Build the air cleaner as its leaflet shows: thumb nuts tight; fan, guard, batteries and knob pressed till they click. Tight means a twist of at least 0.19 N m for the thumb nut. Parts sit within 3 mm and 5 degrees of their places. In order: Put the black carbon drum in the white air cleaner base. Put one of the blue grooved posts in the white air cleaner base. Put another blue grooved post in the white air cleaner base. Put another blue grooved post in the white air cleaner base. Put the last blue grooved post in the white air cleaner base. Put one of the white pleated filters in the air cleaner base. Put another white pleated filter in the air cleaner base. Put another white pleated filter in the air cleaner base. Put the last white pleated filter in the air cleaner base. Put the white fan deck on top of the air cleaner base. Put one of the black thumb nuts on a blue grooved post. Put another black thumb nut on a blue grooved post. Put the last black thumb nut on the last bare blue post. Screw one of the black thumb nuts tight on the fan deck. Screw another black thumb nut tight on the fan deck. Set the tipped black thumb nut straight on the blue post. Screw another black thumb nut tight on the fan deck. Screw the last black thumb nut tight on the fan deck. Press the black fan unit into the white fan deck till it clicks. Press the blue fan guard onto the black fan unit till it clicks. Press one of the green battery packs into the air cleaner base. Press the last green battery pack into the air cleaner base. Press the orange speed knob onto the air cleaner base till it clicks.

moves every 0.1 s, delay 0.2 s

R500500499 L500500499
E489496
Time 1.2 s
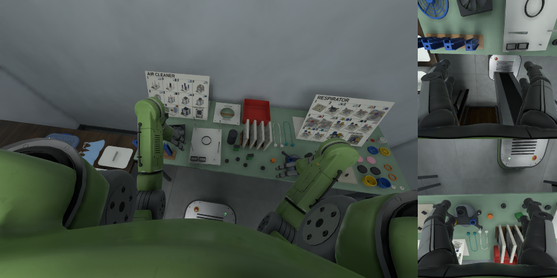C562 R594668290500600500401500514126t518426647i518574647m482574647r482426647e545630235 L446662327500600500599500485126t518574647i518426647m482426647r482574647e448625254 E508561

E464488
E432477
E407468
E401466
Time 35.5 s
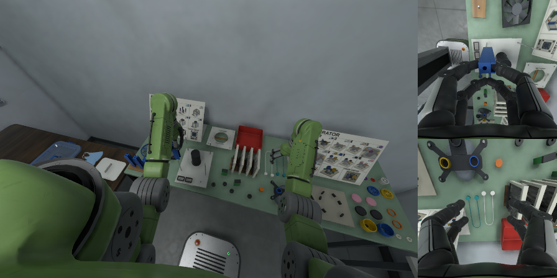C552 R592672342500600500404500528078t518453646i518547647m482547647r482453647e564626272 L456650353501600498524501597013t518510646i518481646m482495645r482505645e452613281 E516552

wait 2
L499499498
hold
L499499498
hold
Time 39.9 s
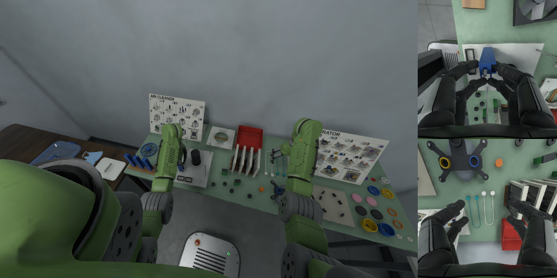C552 R592671342500600500404500528078t518453646i518547647m482547647r482453647e564625272 L455688352501600498524501597024t518516646i518475646m482489645r482511645e452633276 E516552

Lt500516500i500489500m500483501r500516501
Lt500506500i500495500
Lt500499500i500500501r500505500
Li500503500r500502500
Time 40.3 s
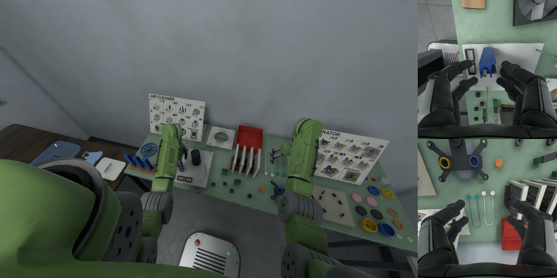C552 R592671342500600500404500528078t518453646i518547647m482547647r482453647e564625272 L455688352501600498524501597053t518534646i518464646m482471647r482529647e452633276 E516552

Li500504500
Li500504500
hold
hold
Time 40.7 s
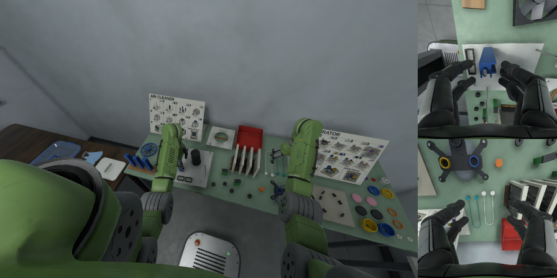C552 R592671342500600500404500528078t518453646i518547647m482547647r482453647e564625272 L455688352501600498524501597047t518531646i518468647m482469647r482531646e452633276 E516552

L497485499
L491472499
L474473500
L458484501500501500500
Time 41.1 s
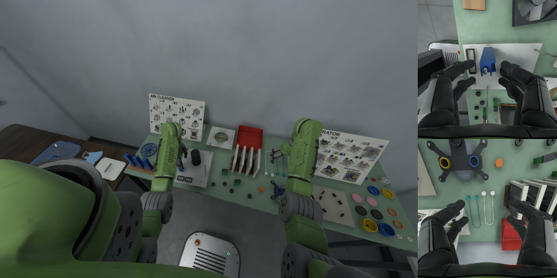C552 R592671342500600500404500528078t518453646i518547647m482547647r482453647e564625272 L454683352501600499524501597046t518531646i518469647m482469647r482531646e451631276 E516552

L447494502
L443499502500501501500
L443501501
L444501501501501501500
